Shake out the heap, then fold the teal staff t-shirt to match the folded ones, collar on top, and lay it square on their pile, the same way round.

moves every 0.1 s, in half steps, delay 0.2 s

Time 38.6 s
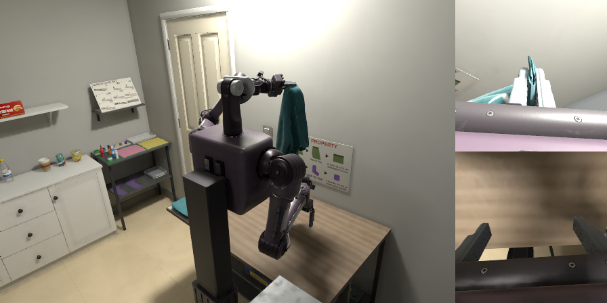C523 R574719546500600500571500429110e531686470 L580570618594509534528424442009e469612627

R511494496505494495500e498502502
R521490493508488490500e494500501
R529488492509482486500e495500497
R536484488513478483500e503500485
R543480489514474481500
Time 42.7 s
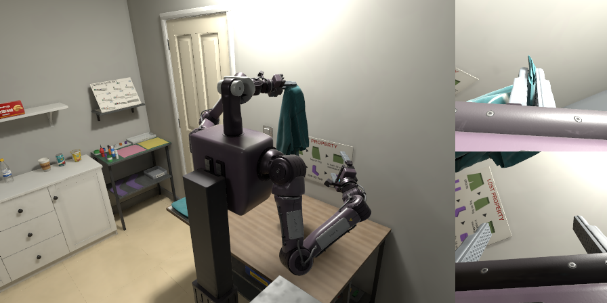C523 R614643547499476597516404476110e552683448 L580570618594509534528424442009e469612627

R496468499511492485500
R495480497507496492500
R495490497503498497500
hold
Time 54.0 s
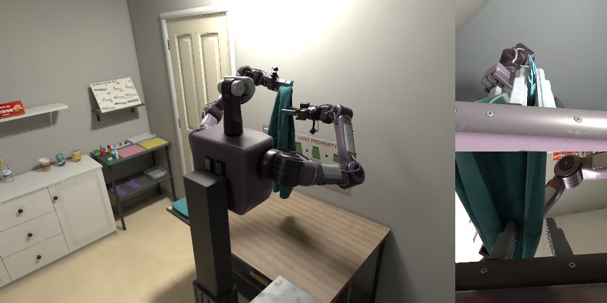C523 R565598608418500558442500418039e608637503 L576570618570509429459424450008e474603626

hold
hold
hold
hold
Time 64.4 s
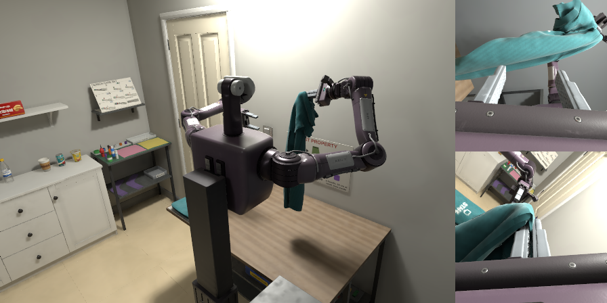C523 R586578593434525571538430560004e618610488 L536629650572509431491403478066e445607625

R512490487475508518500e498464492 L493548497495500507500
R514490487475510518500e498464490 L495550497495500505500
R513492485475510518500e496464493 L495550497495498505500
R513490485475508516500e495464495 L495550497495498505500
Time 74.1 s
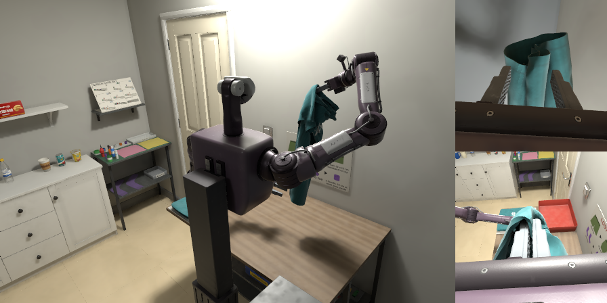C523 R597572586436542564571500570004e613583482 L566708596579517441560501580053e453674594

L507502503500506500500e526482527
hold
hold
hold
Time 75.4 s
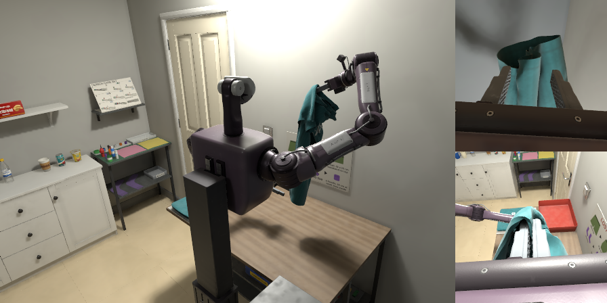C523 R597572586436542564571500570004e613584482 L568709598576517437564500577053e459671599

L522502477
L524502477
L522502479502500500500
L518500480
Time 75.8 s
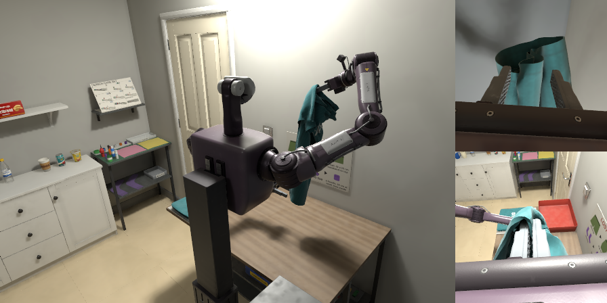C523 R597572586436542564571500570004e613583482 L573710594575517437564500577053e462673597

L511500485
L504500491
L501498496
hold
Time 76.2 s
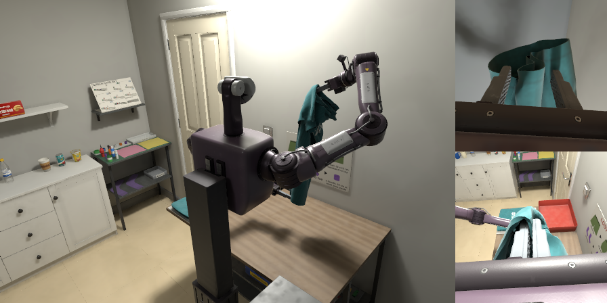C523 R597572586436542564571500570004e613583482 L577710590575518437564500577053e463673596

hold
hold
hold
hold
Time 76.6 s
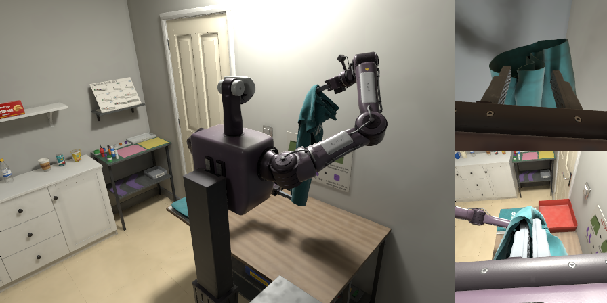C523 R597572586436542564571500570004e613584482 L577710590575518437564500577053e464674596

hold
hold
hold
hold
hold
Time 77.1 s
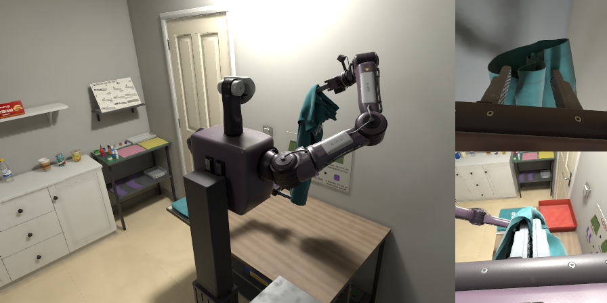C523 R597572586436542564571500570004e613584482 L577710590575518437564500577053e464674596

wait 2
L499498496500500500487
L501498494
L503500493
L505500493
L505500493
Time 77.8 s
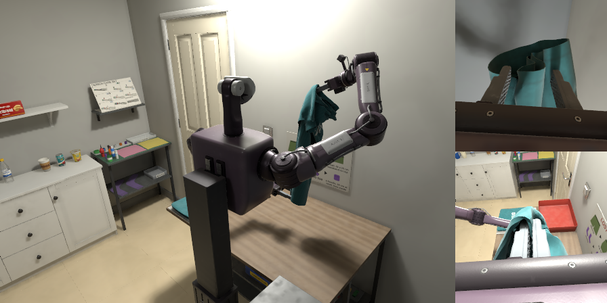C523 R597572586436542564571500570004e613584482 L577710590575518437564500577053e464674596

L505500493500500500490
hold
L497498497500500500497
hold
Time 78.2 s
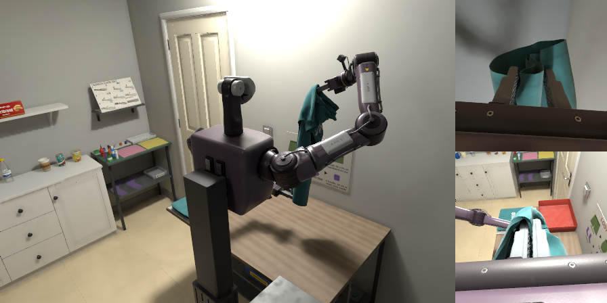C523 R597572586436542564571500570004e613584482 L579711589575517437564500577034e465674596

hold
hold
hold
hold
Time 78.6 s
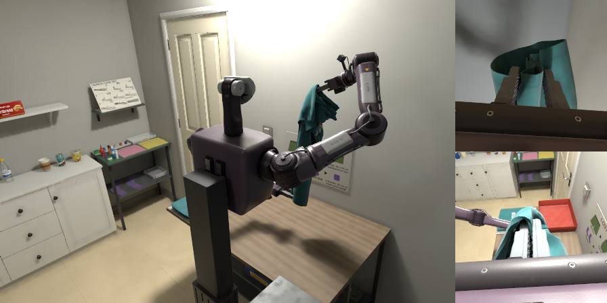C523 R597572586436542564571500570004e613584482 L579711588575518437564500577031e465674596

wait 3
L498498498500500500490
L498498498500500500490
L498498498500500500490
hold
L500498498500500500490
L500498498500500500490
L497498497500500500493
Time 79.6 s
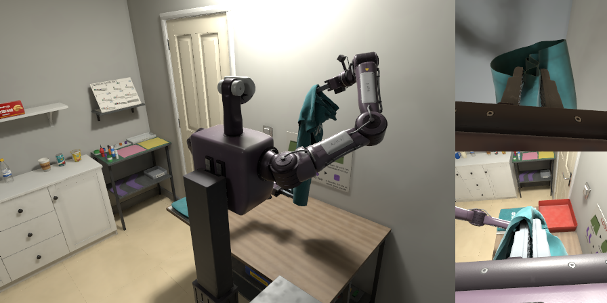C523 R597572586436542564571500570004e613584482 L579711589575518437564500577021e465674596

L497498497500500500494
hold
hold
hold
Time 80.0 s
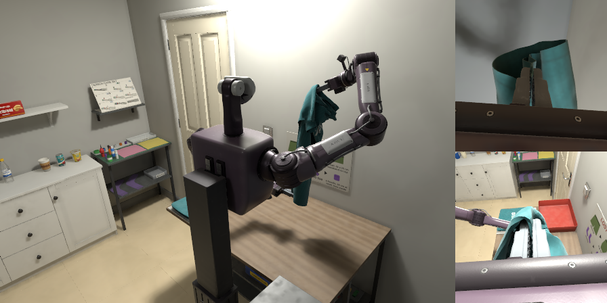C523 R597572586436542564571500570004e613584482 L579711588575518437564500577003e465674596

hold
hold
hold
hold
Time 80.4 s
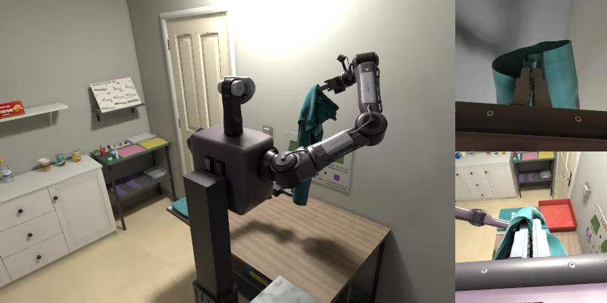C523 R597572586436542564571500570004e613584482 L579711588575518437564500577003e465674596

hold
hold
hold
hold
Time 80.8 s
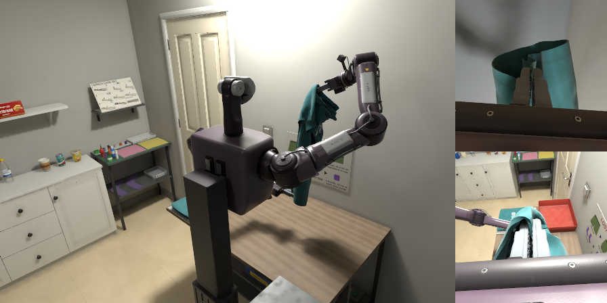C523 R597572586436542564571500570004e613584482 L579711588575518437564500577003e465674596

hold
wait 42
R499500494 L491494506
R500500492 L483488514502500500500
R503500487500504500500e501498485 L471478529502498502500
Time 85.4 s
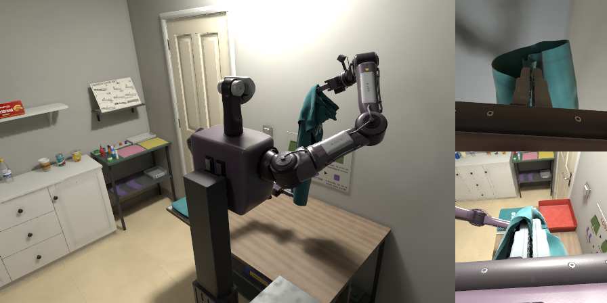C523 R597572586436542564571500570004e613584481 L579711588575518437564500577003e465674596

R508502482498506500500e501496475 L460468541
R511502475498506500500e500496473 L451458549503498503500
R513504475498506498500e500500471 L448454554503498503500
R515506474498508498500 L448450556503496503500e463470530
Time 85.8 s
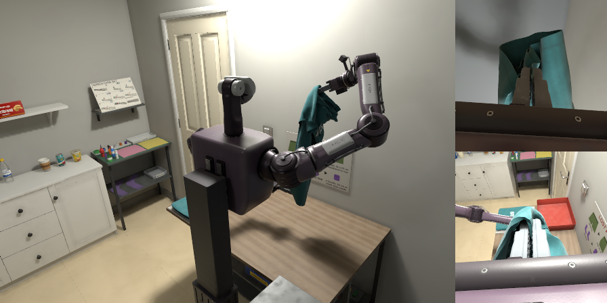C523 R599573583438543566573501568004e613583476 L572705596576520438563500577003e458671599

R515508476498508498500 L450448554503496503500e460462533
R515506476500506498500 L452446551503498503500e465460530
R515508474500506498500 L454444551503498503500e466454532
R515508474498508500500 L455444548503498503500e467454529
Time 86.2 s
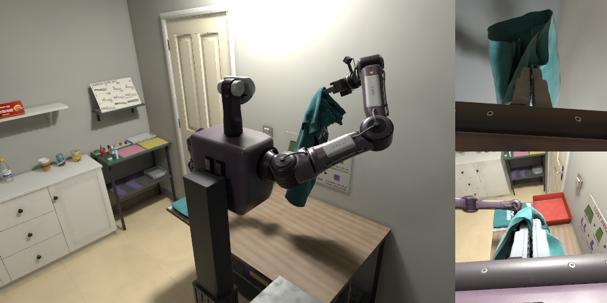C523 R603574578442545569577500564004e614585470 L561695609577524441561500579003e448663605

R513508477498508500500 L456442544503498503500e470454525
R513510477498508498500 L460440541503496503500e472452524
R513510477498506498500 L461440539503496503500
R513510477500504500500 L465438536505498503500
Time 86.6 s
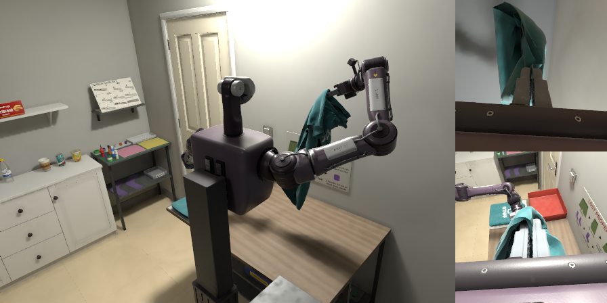C523 R607576573447546571580500560004e614587464 L551682620577527443559500580003e439653611

R514510479500502500500 L468436533505498503500e484452520
R514512479500502500500 L470434531503498503500e482446520
R514512479500502500500e498502482 L471432529503498503500e484446520
R512514479500502500500e495500478 L473432526503498503500e489448517
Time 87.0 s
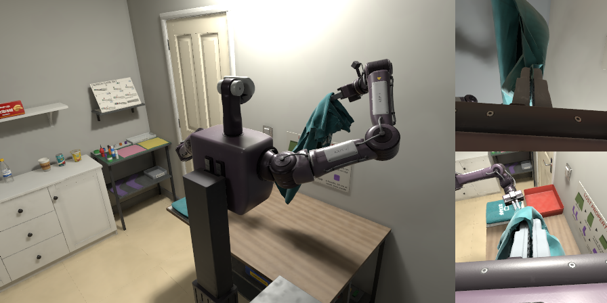C523 R611579569449547572582500557004e614589460 L544668629578532446557499582003e434642614

R512514477500502500500 L471428527503498503500e491446516
R512516477 L471426527503500503500e497444517
R512518479500502500500 L472424524503500503500e499444515
R512518481 L476424523503498505500e502446512
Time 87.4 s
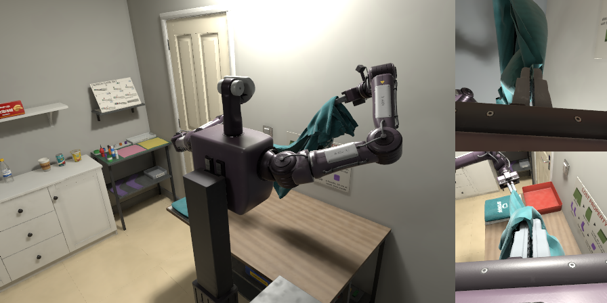C523 R614582565450547573583500556004e613590455 L538653636577535447556499583003e430630617

R512520481 L476422523503498505500e511452512
R512520479500502500500 L478418521503498503500e515454511
R510518479 L479418519503498503500e521458514
R508516482500502500500 L483428514503500503500e525456513
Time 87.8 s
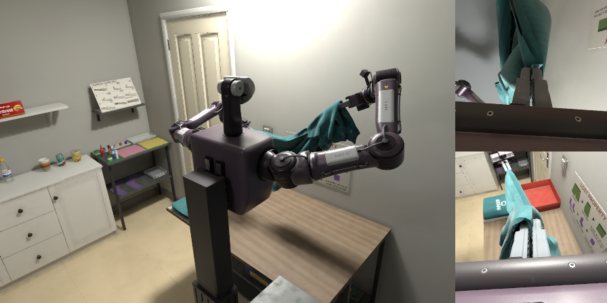C523 R617587561451547573583500555004e613593451 L533636642577539449555500583003e430618619

R507516486 L488438509503500503500e519452510
R508514488 L490442508e513450505
R506514489 L490442508502500502500e513442501
R505514487500502500500 L490440508503500503500e512434498
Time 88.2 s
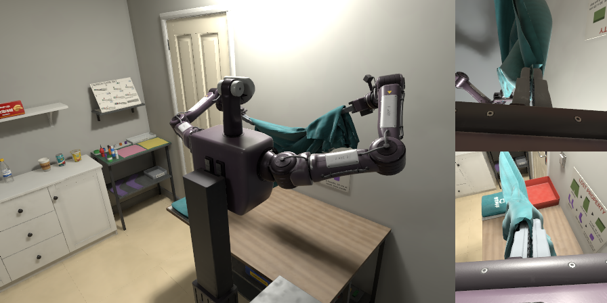C523 R619591558452547574584500555004e613595449 L529621646576542450555500584003e433608620

R505514487 L489438506503498503500e515432495
R507516486 L491436504503498503500e519430492
R507518486 L491432506503498503500e526422486
R506514489 L493444504e524436487
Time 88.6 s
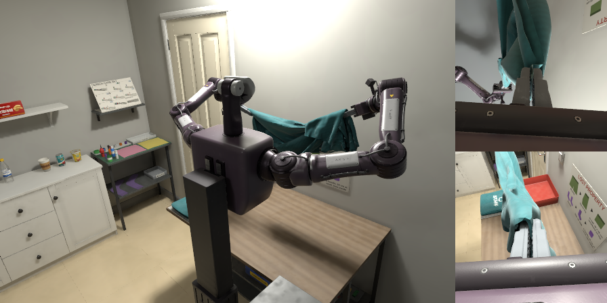C523 R621595556452547574584500554004e613596446 L527608648575545452554500584003e435593619

R504508491500502500500 L496464501502500502500e518456490
R501504496 L498484500
L498494498
R496498499
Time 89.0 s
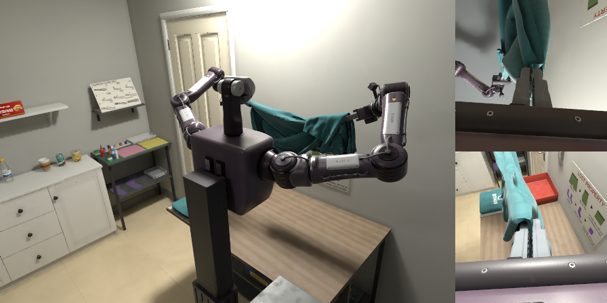C523 R622598554453547575585500553004e612598445 L526598649575547453554500584003e438583616

hold
hold
hold
L499498494
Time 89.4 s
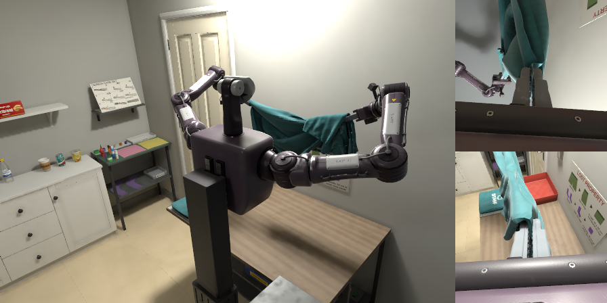C523 R622598555453547575585500553004e612598445 L526598650575547453554500584003e438583616

L499498494
L499498494
hold
hold
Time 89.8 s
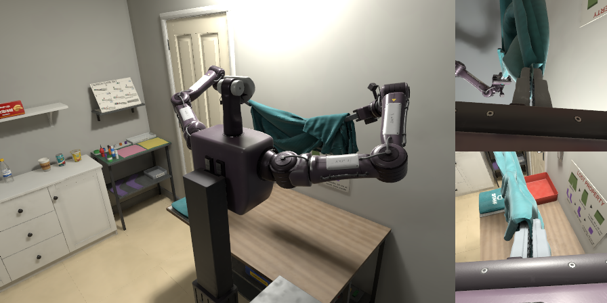C523 R622598554453547575585500553004e612598445 L526598649575547453554500584003e437583616

hold
hold
hold
hold
hold
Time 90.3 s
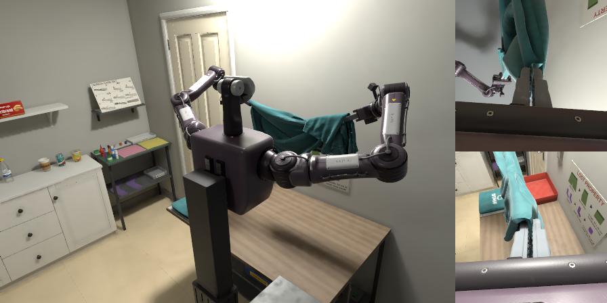C523 R622598554453547575585500553004e612598445 L526598649575547453554500584003e437583616

hold
hold
R501484494 L494484499
R504470491 L491470504
R506464489 L491464504e517456482
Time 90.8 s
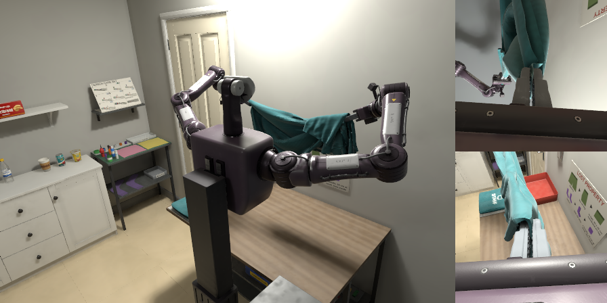C523 R622596554453547575585500553004e612597445 L526596650575547453554500584003e438582616

R510482490e498482509 L495482505e503476487
R518568506e500516492 L509568514e483542516
R528660527e507552486 L525662530e480596539
R527664533e507552496 L525664533
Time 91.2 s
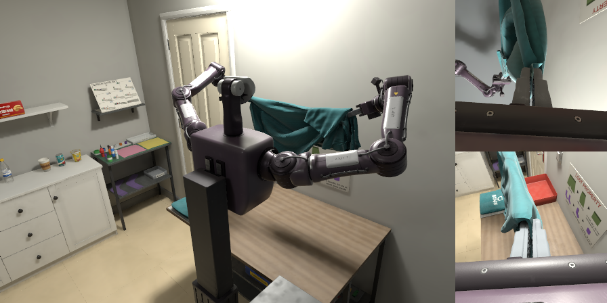C523 R625598553453547574585500553004e612596446 L526598652574547452554499584003e438580614

R516588519e504526499 L515586521
R496478493e500496500 L495476495
R472362463e495458507 L470360465
R461320451e496440519 L459318453
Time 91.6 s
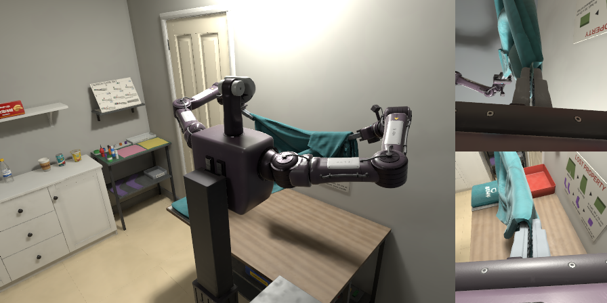C523 R629617559453547575585501553004e613602444 L530617657574546452554501584003e436590618

R483456479e503484516 L483454479
R521626522e511538502 L523624520
R538668545 L538668543
R526594535 L526596535498498500500
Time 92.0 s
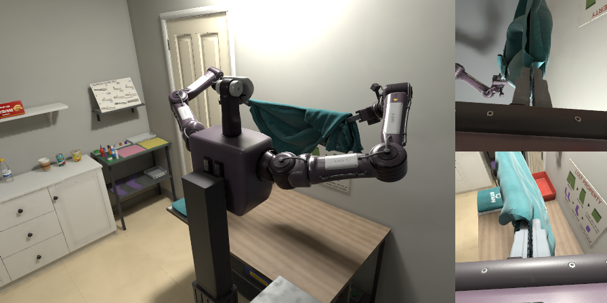C523 R625608553453547575585499553004e612599445 L526608652575547453554499584003e437586617

R500482502 L498482502
R467362462 L465360462e500432473
R453318442 L452316445e516398462
R480462472 L480458474502500500500e513476495
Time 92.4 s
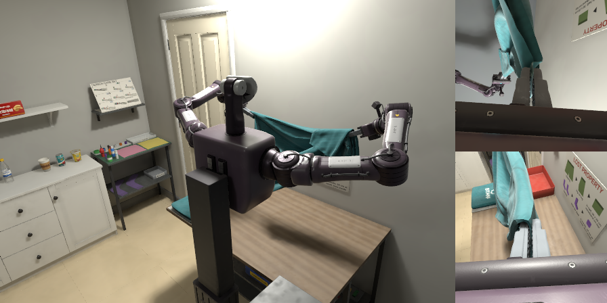C523 R628607558453547575585501553004e612599444 L529608656575546453553500585003e435586616

R523640524 L525636519e507568533
R543670550 L543668546e507576535
R531588538 L531590538
R495466497 L494468499
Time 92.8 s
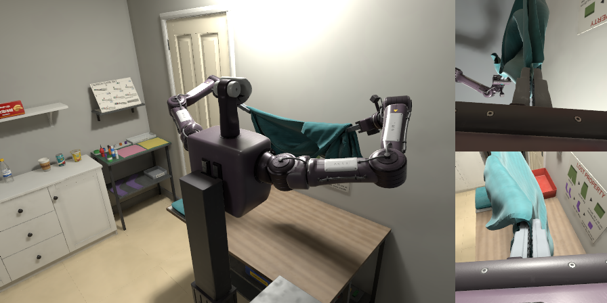C523 R628617556453547575584500554004e613602445 L529617654575547453554499584003e436590618

R457356452 L456358456
R448352437 L447350442
R467428460 L469422460
L499486494
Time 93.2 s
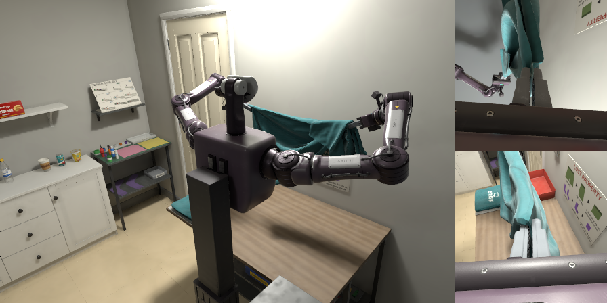C523 R624599553454547575585500553004e612598443 L525599652575546453553499585003e433582614

L516510517
hold
hold
hold
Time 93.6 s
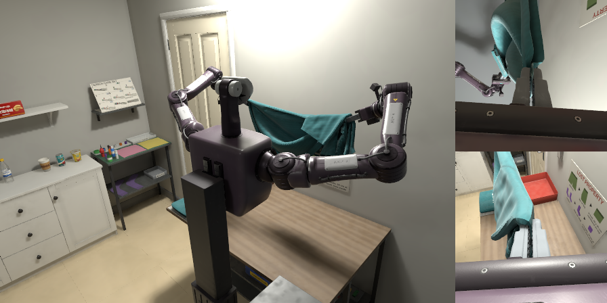C523 R624598553453547574585501553004e612597445 L525598652575547453553500585003e436580614

hold
hold
hold
R505502503500500502500
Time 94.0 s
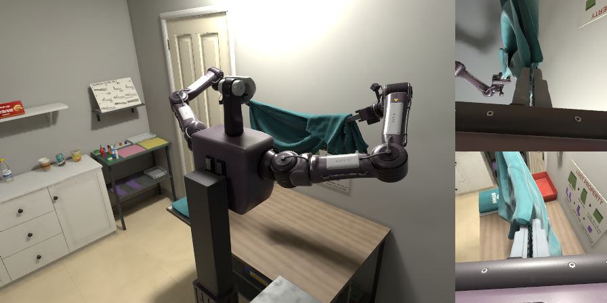C523 R623597552453547575585500553004e612597444 L524597650575547453553499585003e435581613

hold
hold
hold
B498500500
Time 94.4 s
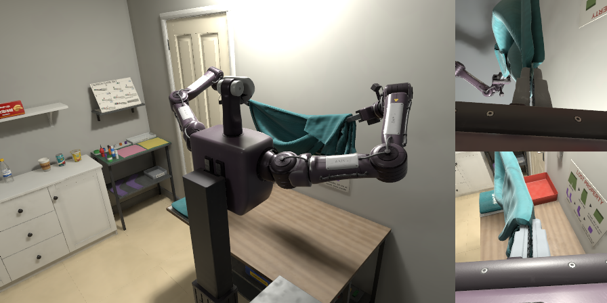C523 R624598553452547575585501553004e612597445 L525598652575547453553500585003e435580614

B496500500
B494500500
B492500500
B491500500
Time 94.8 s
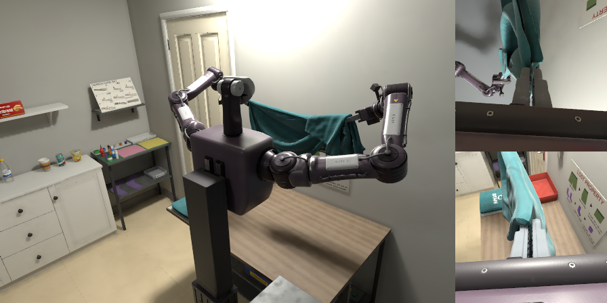C523 R623598551453547575585500553004e611597443 L523598650575547453553500585003e434580612

B490500500
B490500500
B491500500
B493500500
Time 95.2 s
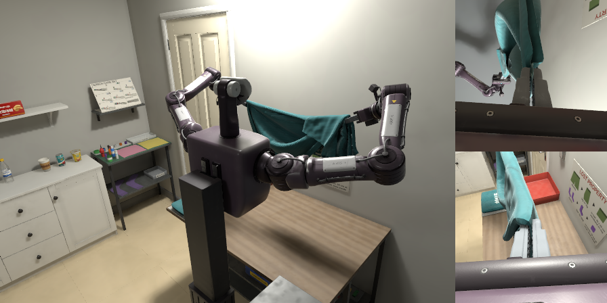C523 R620598548453547575585501553004e608597440 L521598647575547453553500585003e431580609

B494500500
B495500500
hold
hold
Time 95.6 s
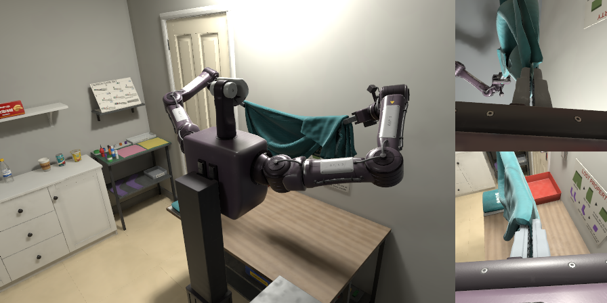C523 R618598546453547575585500553004e606597438 L518598645575547453553500585003e429580607

hold
hold
hold
hold
